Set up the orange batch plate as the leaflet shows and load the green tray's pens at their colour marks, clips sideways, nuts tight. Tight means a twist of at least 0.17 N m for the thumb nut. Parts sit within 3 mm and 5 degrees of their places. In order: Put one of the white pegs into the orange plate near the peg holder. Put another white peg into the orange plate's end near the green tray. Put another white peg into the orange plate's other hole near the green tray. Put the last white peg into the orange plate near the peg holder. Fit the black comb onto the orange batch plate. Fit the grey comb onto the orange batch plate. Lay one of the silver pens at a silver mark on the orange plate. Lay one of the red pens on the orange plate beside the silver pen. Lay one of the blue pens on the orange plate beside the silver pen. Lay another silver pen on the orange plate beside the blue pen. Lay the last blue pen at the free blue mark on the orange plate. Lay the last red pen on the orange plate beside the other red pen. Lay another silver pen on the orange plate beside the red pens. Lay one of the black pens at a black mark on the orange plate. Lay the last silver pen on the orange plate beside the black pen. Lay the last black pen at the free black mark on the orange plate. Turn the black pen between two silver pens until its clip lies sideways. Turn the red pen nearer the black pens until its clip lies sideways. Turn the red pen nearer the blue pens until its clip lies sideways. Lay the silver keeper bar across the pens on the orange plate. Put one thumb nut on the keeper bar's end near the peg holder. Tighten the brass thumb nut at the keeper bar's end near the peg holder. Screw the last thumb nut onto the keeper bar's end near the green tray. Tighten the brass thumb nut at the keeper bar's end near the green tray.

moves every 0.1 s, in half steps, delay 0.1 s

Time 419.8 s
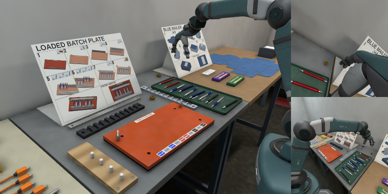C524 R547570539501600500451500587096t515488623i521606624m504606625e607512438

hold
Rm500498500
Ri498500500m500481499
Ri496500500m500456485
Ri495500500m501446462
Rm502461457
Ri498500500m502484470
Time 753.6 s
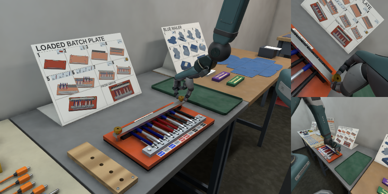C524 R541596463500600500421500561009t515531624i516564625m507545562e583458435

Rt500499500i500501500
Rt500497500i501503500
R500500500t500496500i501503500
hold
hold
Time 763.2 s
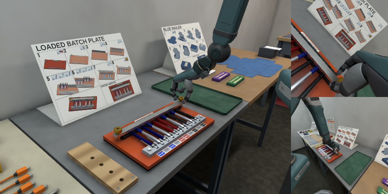C524 R541596459500600500419500559014t517528624i515570626m507544575e583457433

R516502521500506500500
R523500519499508498500i499496499
R525500511499506498500i499493499
R524502505500504500500i500491499
R514502517500506500500i501489499
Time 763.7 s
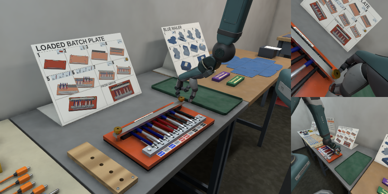C524 R545596463500600500422500563020t515524625i514576626m507544575e585457435

R500500532499506498500i502489498
R472500532499502498500i501492499
R454500520500496500500i500501500
R462500498500492500500i500504501
R481498483500494500500
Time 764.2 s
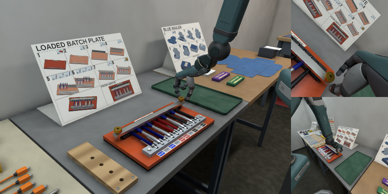C524 R540596468500600500423501564017t514523625i516566625m507544574e583459436

R485498481501494502500
R481500483501494502500t506504500
R476500491t507507499
R476498495500496500500t508510499
R487498485500494500500t506513498
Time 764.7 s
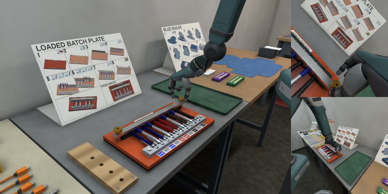C524 R536596464500600500420501560025t515516625i516568625m507544575e582459434

R501500469501494502500t503514498
R526500469501498502500t500508499
R546500480500504500500t497499500
R539500501500506500500t496495501
R521502516500508500500
